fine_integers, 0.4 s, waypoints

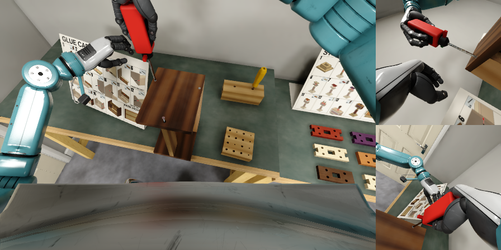R 463 113 1235, 0 2 -100, 43 90 2, 34, tips 3 22 122, 23 68 125, 6 74 126. L 532 197 1121, 63 -42 -65, -32 62 -72, 21, tips 15 -29 124, 21 -64 126, 4 -65 125. Base. Head 0 62. Camera 93 0 1477, 47 0 -88, 0 -100 0
46266,11308,123465,-6948,-30575,-344,3387,293,2194,12218,2315,6761,12511,561,7402,12647,53210,19657,112109,-7742,23375,-8952,2072,1524,-2901,12428,2096,-6446,12554,443,-6501,12524,0,0,0,2,10838

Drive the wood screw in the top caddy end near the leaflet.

46485,10955,121966,-7203,-30539,61,1922,1892,6684,10385,2012,3603,11140,463,5040,11764,53327,19625,112043,-7752,23389,-8948,2121,1477,-2834,12471,2098,-6439,12556,446,-6481,12517,4,10,1,12,10828
